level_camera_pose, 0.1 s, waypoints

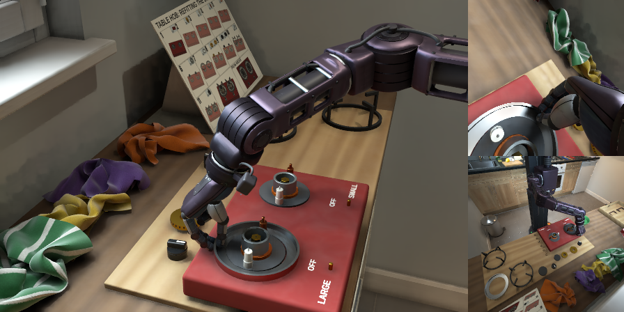R -30 516 648, 26 97 -3, -96 26 7, 1, tips 11 31 104, 18 45 104, 3 44 105, -8 36 47, -18 35 43. Base. Camera 586, 0 49 87, 100 0 0
R493629412526597497404526507001t500500500i500500500m500500500r500500500l500500500 B500500500

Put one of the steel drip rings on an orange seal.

R493629412525597497403525507014t500494500i501509500m500509500r500500502l500500502 B500501501
